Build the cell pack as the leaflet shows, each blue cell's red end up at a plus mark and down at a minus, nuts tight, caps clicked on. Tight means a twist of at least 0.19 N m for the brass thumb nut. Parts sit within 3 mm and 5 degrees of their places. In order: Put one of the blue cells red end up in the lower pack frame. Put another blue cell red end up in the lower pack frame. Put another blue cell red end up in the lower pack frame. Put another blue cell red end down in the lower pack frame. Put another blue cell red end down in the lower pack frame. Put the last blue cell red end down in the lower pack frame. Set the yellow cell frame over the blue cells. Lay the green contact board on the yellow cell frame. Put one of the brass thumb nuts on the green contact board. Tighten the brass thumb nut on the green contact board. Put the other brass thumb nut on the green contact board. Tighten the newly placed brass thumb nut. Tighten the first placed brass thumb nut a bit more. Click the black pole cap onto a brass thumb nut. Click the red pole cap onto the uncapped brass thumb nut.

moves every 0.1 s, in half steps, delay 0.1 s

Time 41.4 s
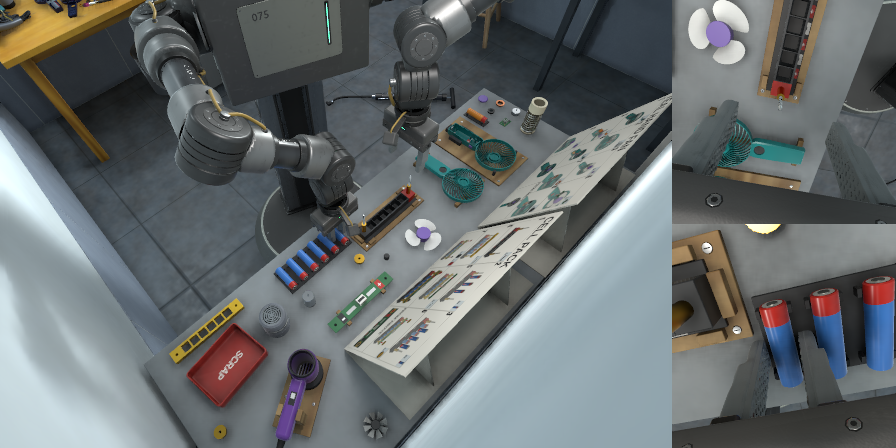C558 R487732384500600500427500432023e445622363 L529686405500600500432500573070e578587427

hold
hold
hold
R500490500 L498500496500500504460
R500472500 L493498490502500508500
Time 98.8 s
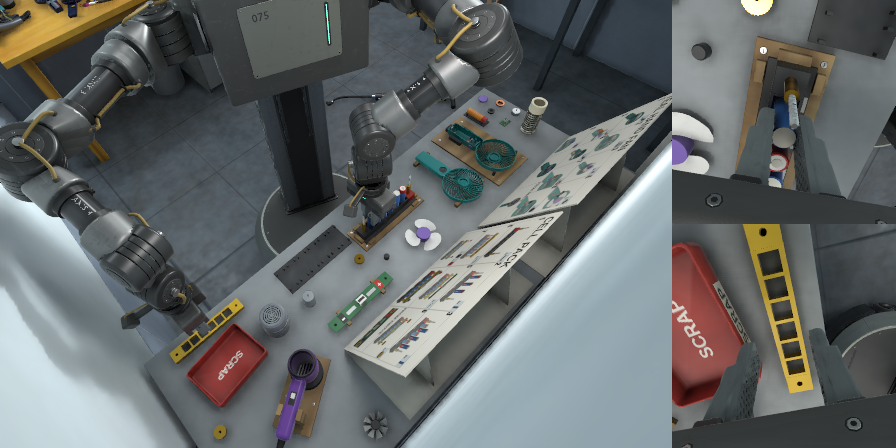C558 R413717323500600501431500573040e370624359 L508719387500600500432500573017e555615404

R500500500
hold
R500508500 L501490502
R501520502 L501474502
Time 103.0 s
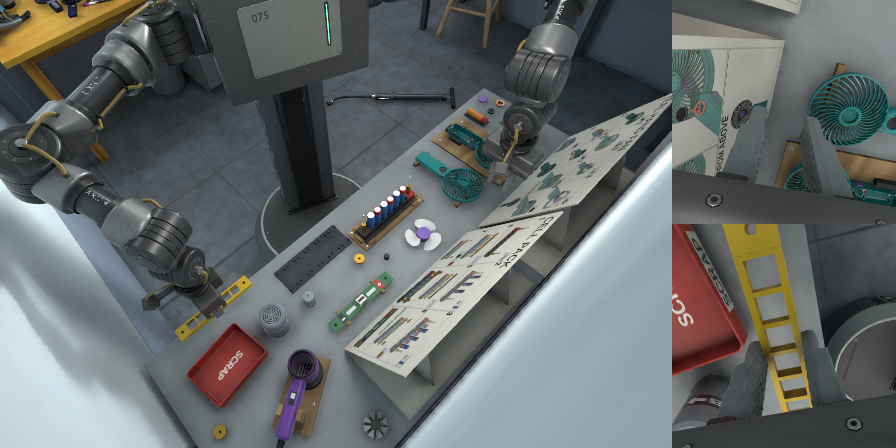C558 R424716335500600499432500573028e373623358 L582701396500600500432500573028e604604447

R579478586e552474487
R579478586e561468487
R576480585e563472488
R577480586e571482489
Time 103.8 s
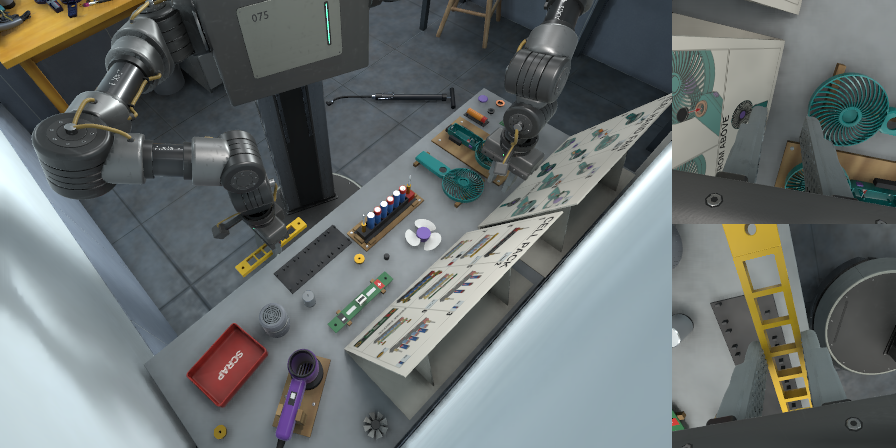C558 R455708369500600500432500573028e402613354 L582701396500600500432500573028e604604447

R576482585e602478511
R578480584e605484517
R580480583e608484524
R580480583e607486529
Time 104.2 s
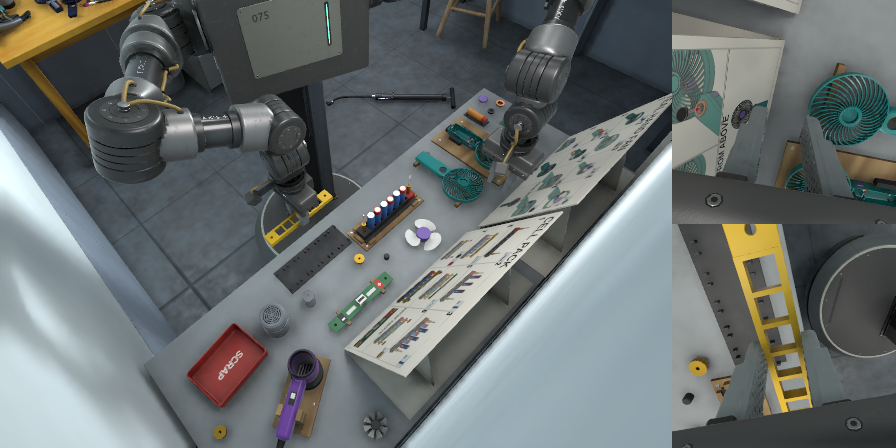C558 R470705385500600500432500573028e423609358 L582701396500600500432500573028e604604447

R579482581e602488534
R575482577e596488539
R558486561
R539490541
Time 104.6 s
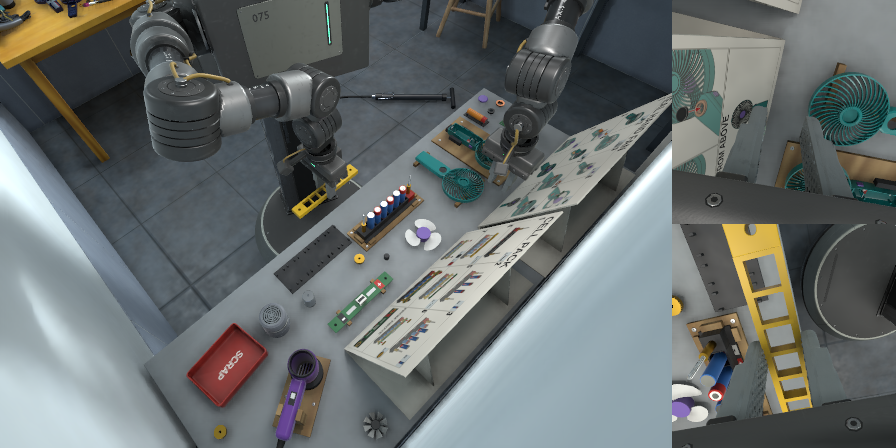C558 R485701400499600500432500573028e442607365 L582701396500600500432500573028e604604447

R519494520
hold
hold
hold
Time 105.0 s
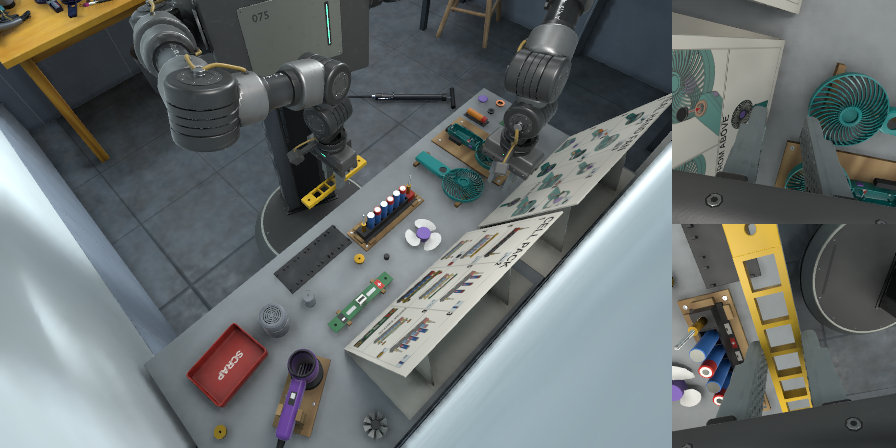C558 R487700402500600500432500573028e445607366 L582701396500600500432500573028e604604447

hold
B502500505
B509500518
R501500502 B518501536
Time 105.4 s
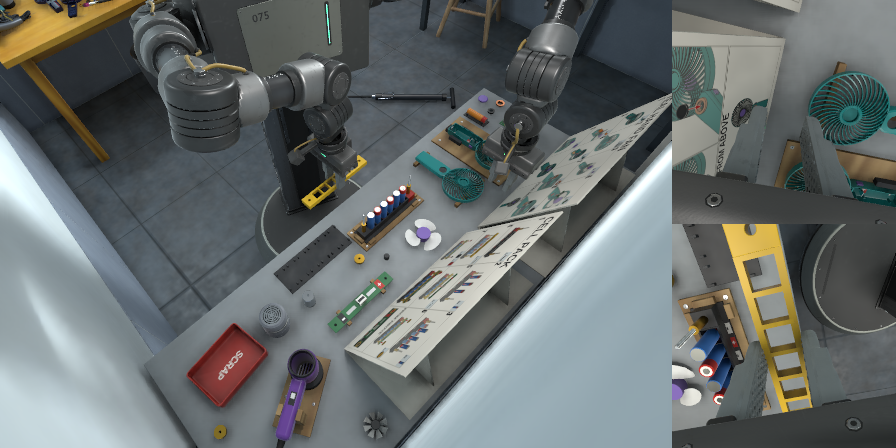C558 R489700402500600500430500572028e448607365 L584700398500600500430501572028e605604449

L504504500 B525501550
R508502498 B530501558
L505502502 B532502561
R500500500 B529501557
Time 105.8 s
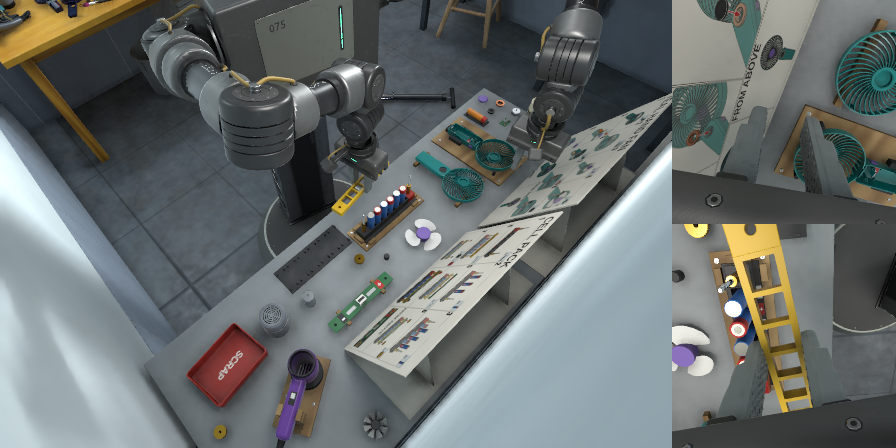C558 R509701397500600500419500559028e474607354 L603701409500600500420500559028e614604463

L499496503500498500500 B523501545
L494496501 B515500530
L495496498500500500500
R496498500 L495498498
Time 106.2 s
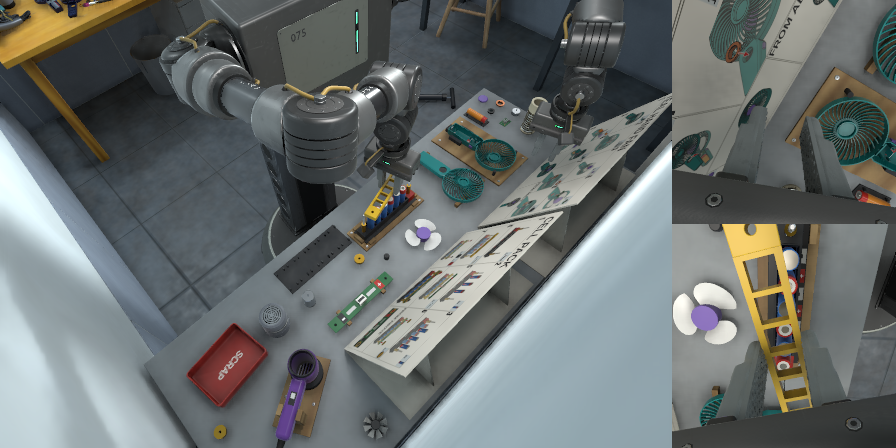C558 R520701396499600500414499552028e489607350 L612701416500600500414500551028e619604471

hold
hold
R500500500
hold
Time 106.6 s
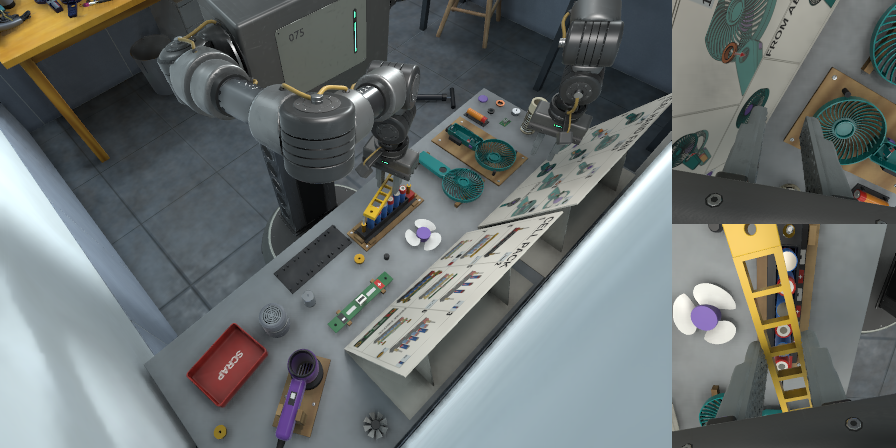C558 R519701396500600500414500552028e488607350 L611701416500600500414500552028e619604471

hold
hold
hold
hold
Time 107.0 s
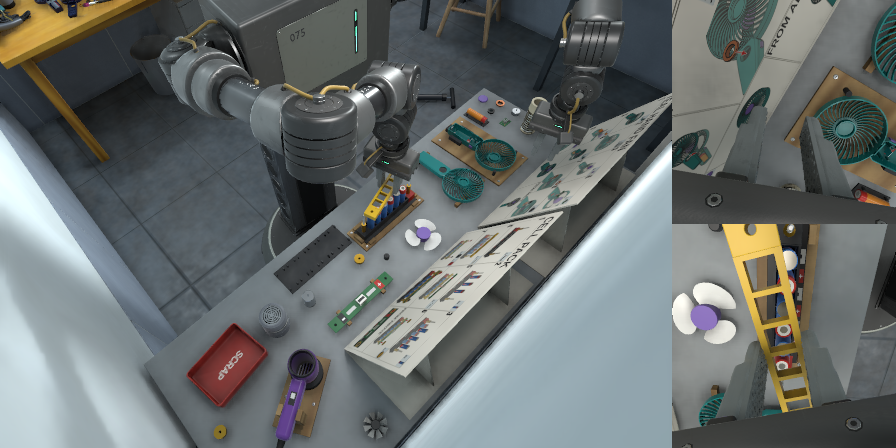C558 R519700396500600500414500552028e488607350 L611701417500600500414500551028e619604471

hold
R504498496500506500500
R510494488500512500500
R519490479500522500500
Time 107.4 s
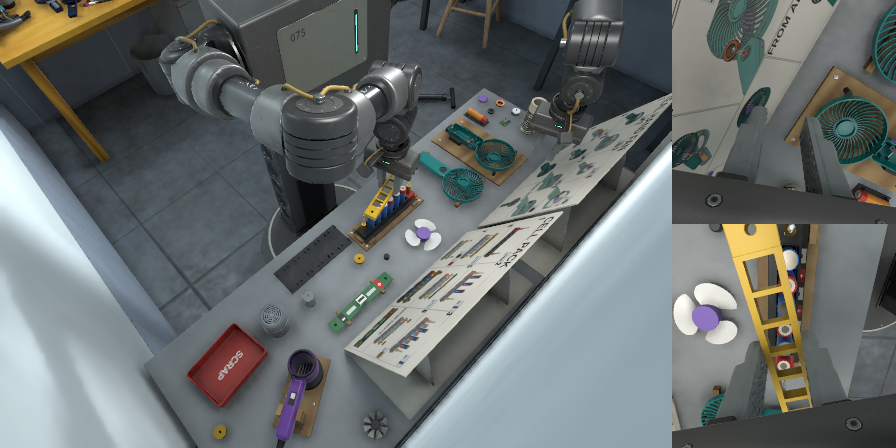C558 R520700395500600500416500555028e488607350 L611701417500600500414500551028e619604471

R526490471500530500500
R528494470500532500500e497488504
R525502474498528501500e502480508
R518510482498518501500e505486509
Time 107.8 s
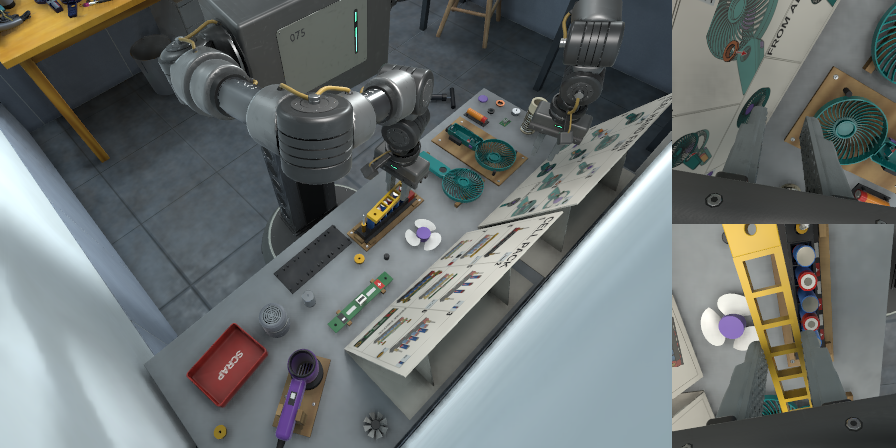C558 R525699390499600500429500570028e487604350 L611701416500600500414500551028e619604471

R509514491500510500500
R503510496
hold
hold
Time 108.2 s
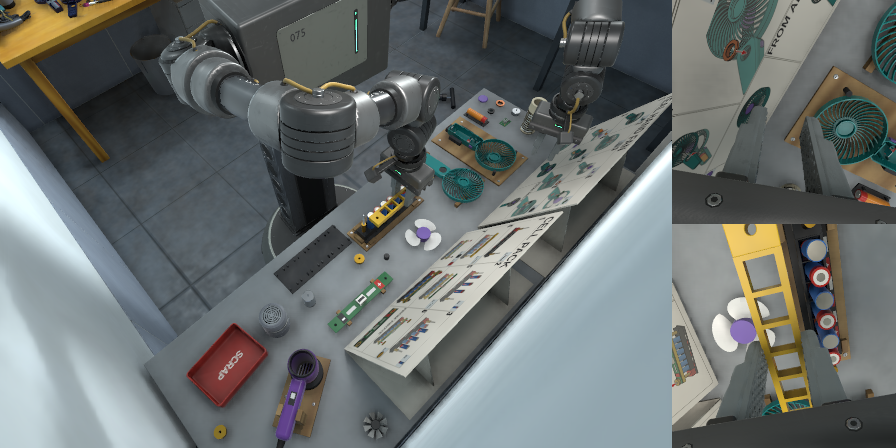C558 R526701389499600500432500573028e488605350 L611701417500600500414500551028e619604471

hold
hold
R487504513
R475508526
R465512538
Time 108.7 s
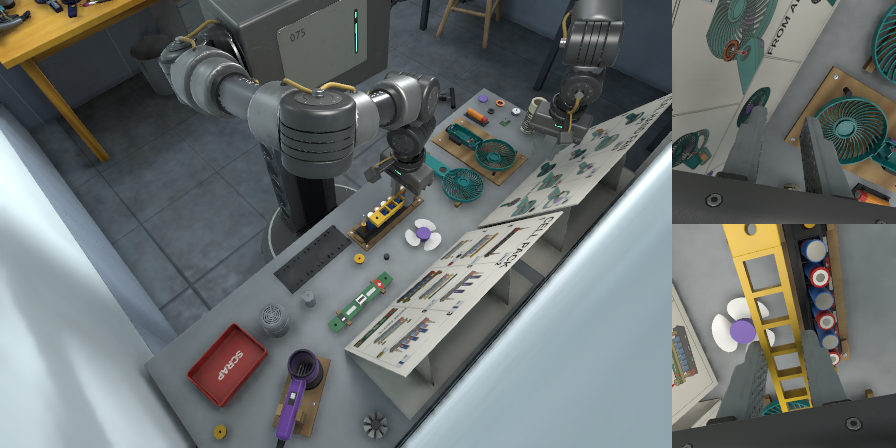C558 R524702390499600500432499573028e488605350 L611701417500600500414500551028e619604471

R464512540
R474516529
R488518513
R496520502
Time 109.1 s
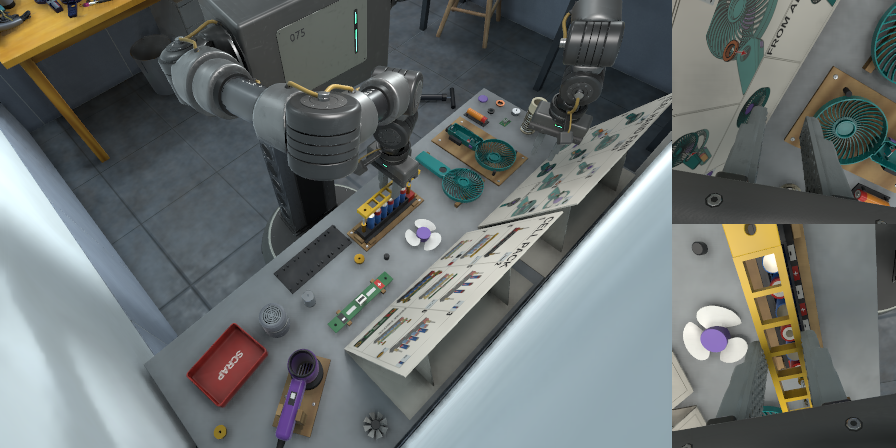C558 R519704397499600500432500573028e490608351 L611701417500600500414500551028e619604471

R500520500
R500518500
R500514500
hold
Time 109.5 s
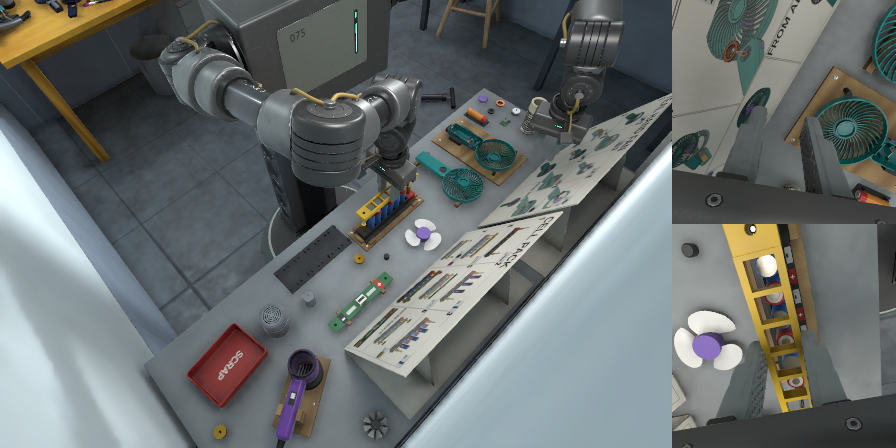C558 R519708397499600500432499573028e491611351 L611701417500600500414500551028e619604471

hold
hold
R500508500
R500518500
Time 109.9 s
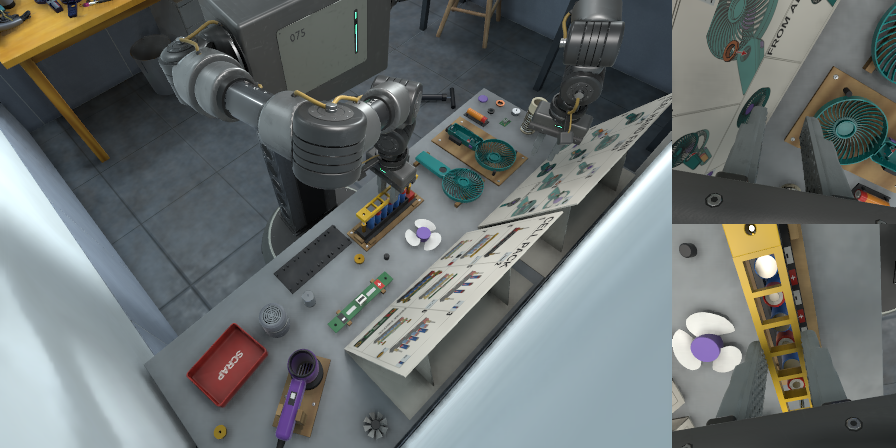C558 R519709397499600500432500573028e491612351 L611701417500600500414500551028e619604471

R500528500
R500532500
R500530500
R498524501e507514505
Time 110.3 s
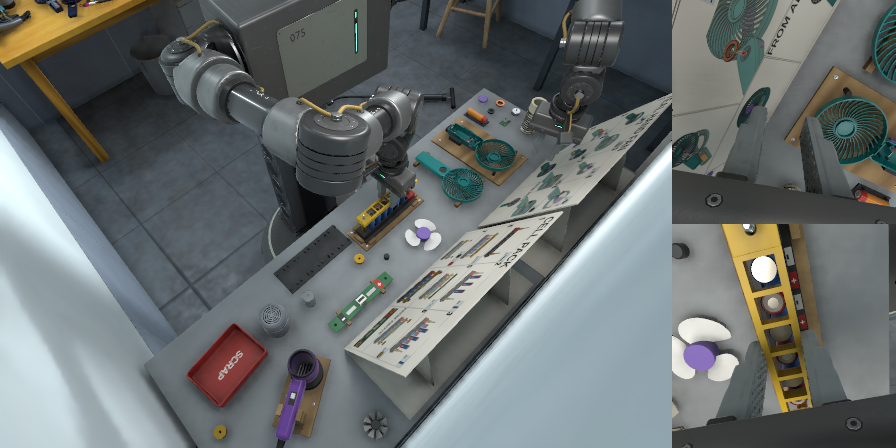C558 R519715397499600500432499573028e492617351 L611701417500600500414500551028e619604471

R498514501
hold
hold
hold
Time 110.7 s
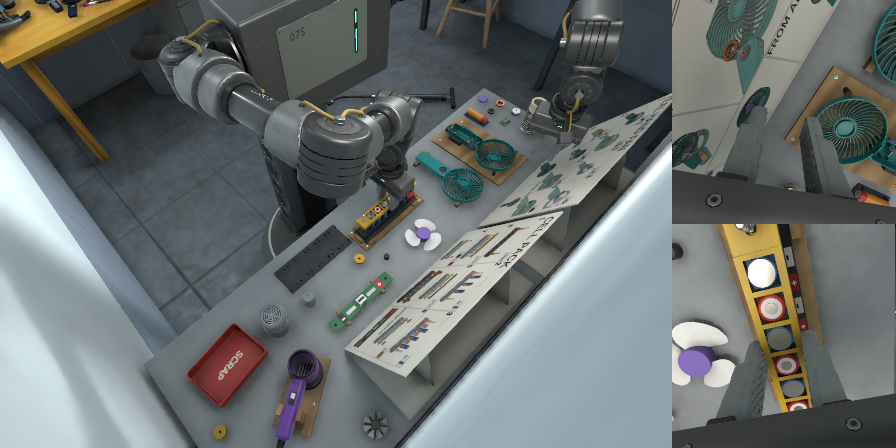C558 R519717397500600500432500573028e492617351 L611701417500600500414500551028e619604471

R500502500498500501515
R500502500498500501512
hold
hold
R500496500
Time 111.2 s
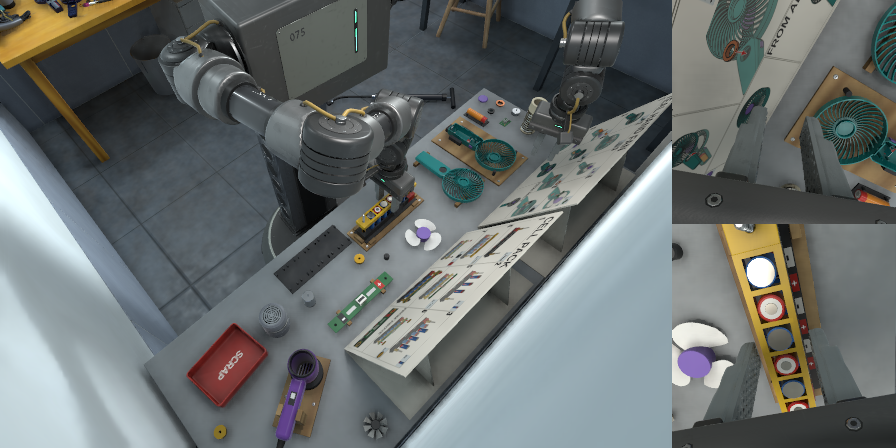C558 R519717397499600499432500573040e493618352 L611701417500600500414500551028e619604471

R500482500
R500466500
R500450500
R499440498500500500488
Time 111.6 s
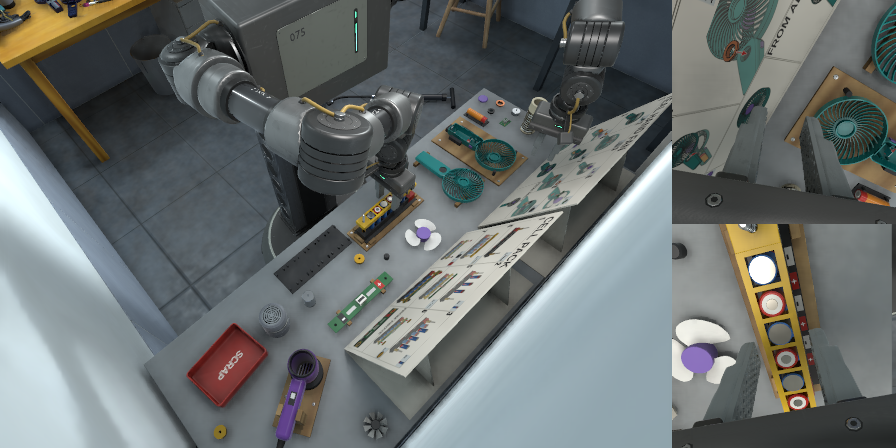C558 R519713397499600499432500573040e492613352 L611701417500600500414500551028e619604471

R499446494
R495458482
R490472454
R485480422
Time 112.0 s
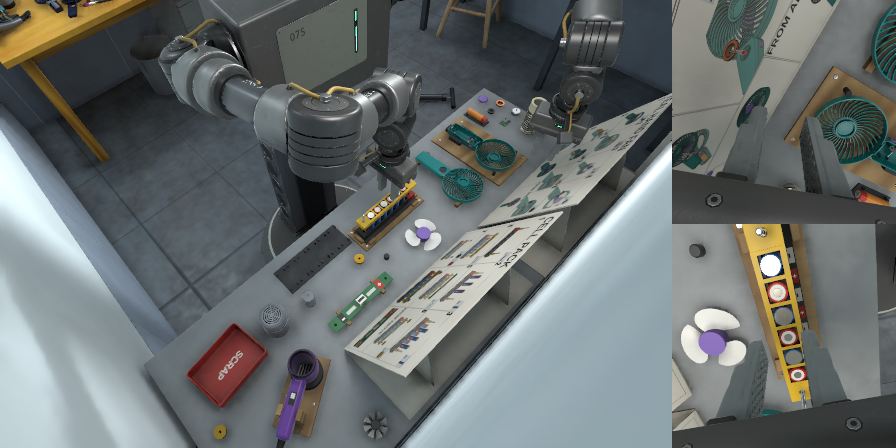C558 R518703395499600499432500573028e487606349 L611701417500600500414500551028e619604471

R480494398
R475510389502500499500e422502443
R471526385
R467534387
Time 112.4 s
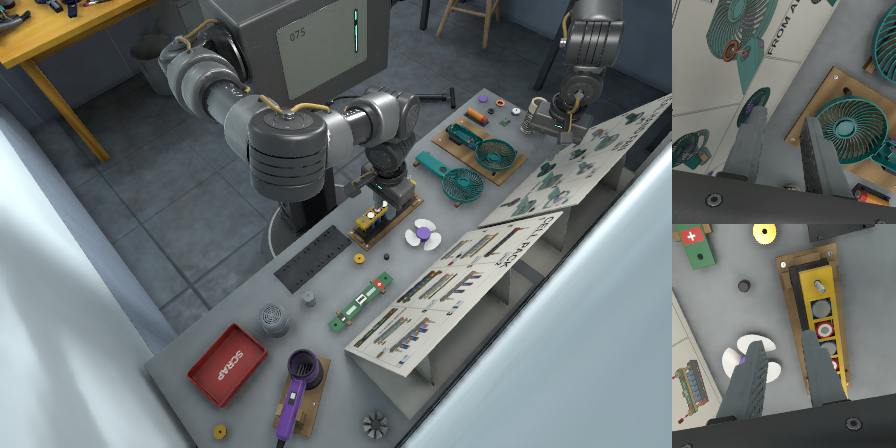C558 R514703375499600500432499573028e472606338 L611701416500600500414500551028e619604471

R465536390
R461536392
R459534393
R458532398e435518473
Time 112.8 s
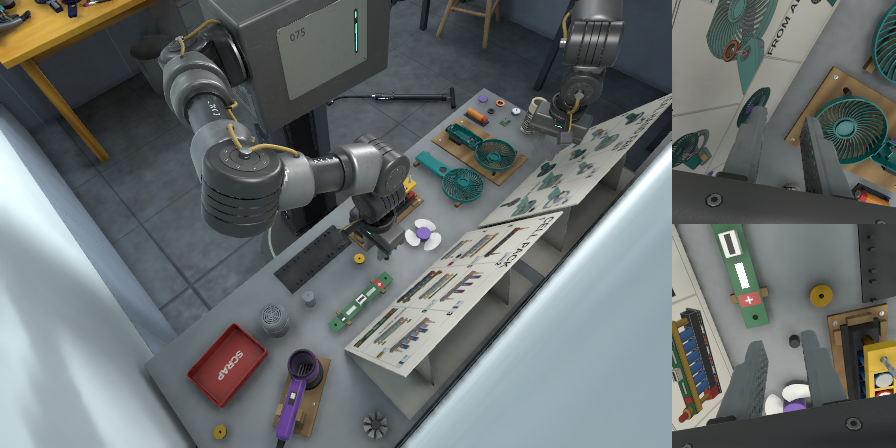C558 R507710353499600501432499573028e457612329 L611701417500600500414500551028e619604471

R467526421e450512481
R477518446e470506490
R490508471e484504495
hold
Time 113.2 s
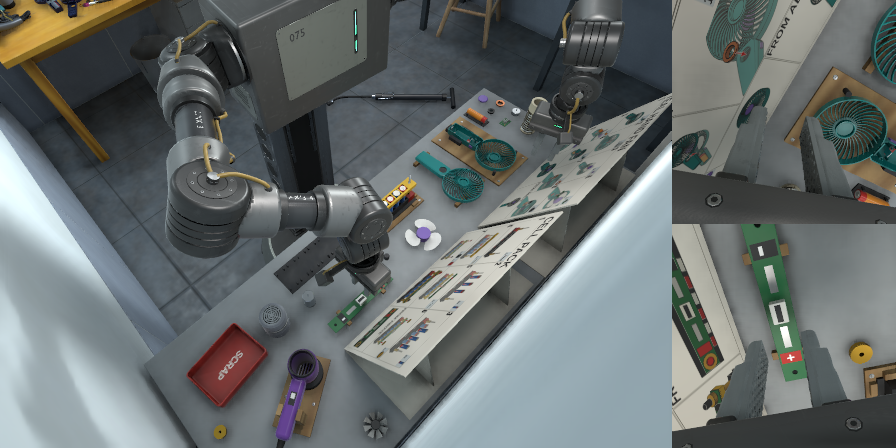C558 R501715339500600500432499573028e450614327 L611701416500600500414500551028e619604471

hold
hold
R499514503
R499530503
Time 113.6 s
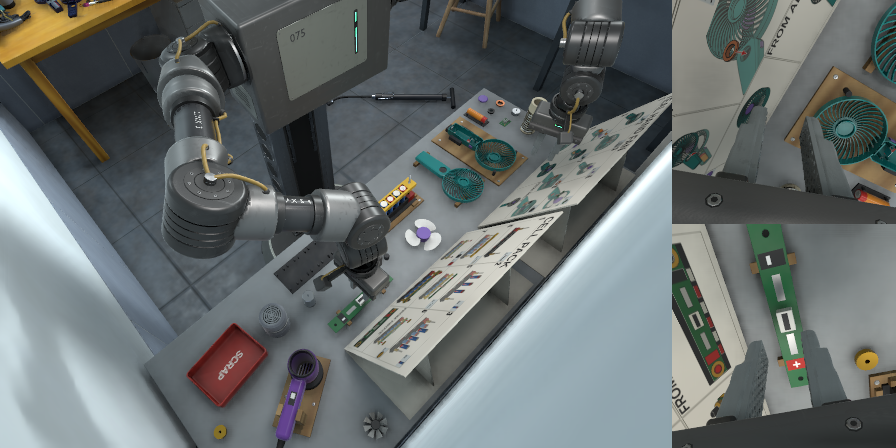C558 R501715338500600500432500573028e450614327 L611701417500600500414500551028e619604471

R499546503
R499552503
R500550504
R501542502
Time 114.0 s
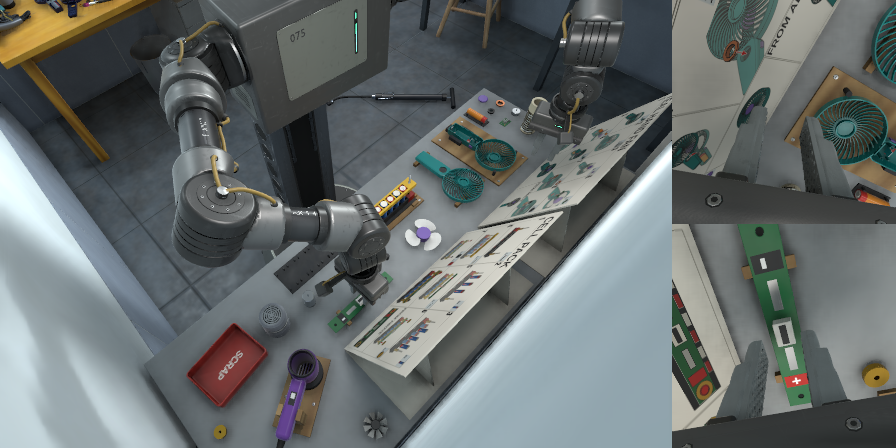C558 R501725339499600500432499573028e452622326 L611701417500600500414500551028e619604471

R500528500
R498520501
R500510500
hold
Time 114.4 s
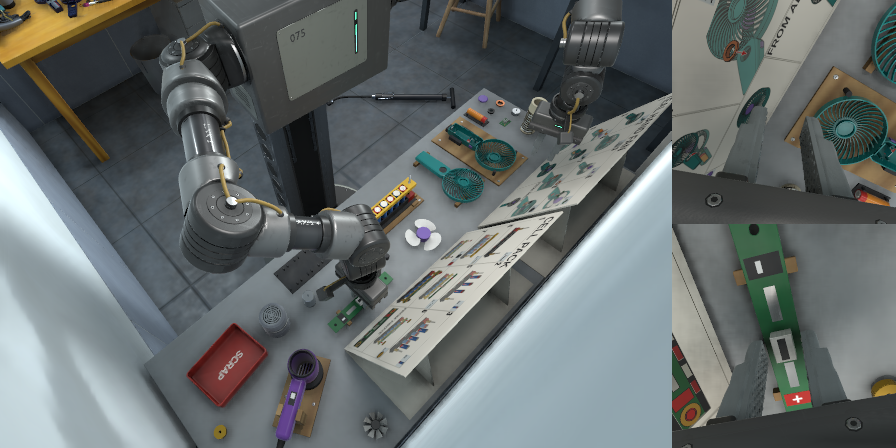C558 R501729339500600500432500573028e452625326 L611701417500600500414500551028e619604471

hold
hold
R500500500500500500472
hold
hold
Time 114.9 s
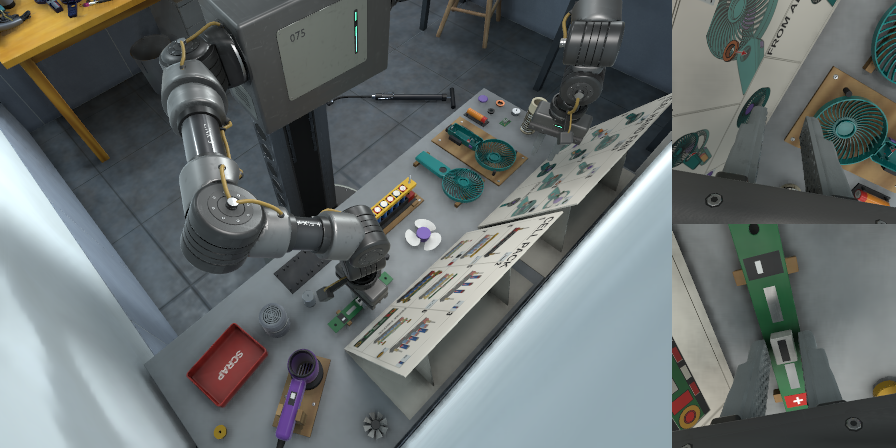C558 R501730339500600500432500573015e452625326 L611701417500600500414500551028e619604471

hold
R499490503
R499474503
R503452505e496460502
